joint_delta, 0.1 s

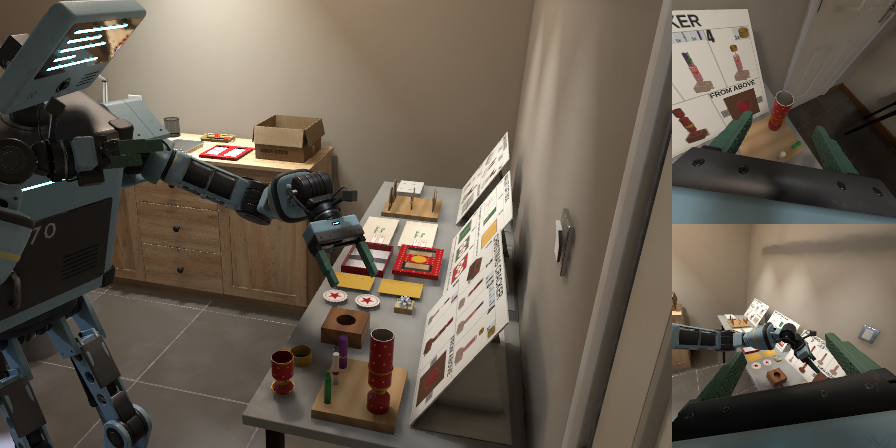R joints 79 20 -30 135 -117 65 -3, 384 22 1292, 34 94 -7, 86 -28 43, 110. L joints 73 37 -35 91 -127 65 8, 682 247 1046, 71 -34 -61, -40 -92 4, 84. Torso joints 459. Camera 1175 -595 1561, -49 78 -39, 84 54 2

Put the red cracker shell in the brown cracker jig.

R500500500500501499499500 L542436458378483492452496
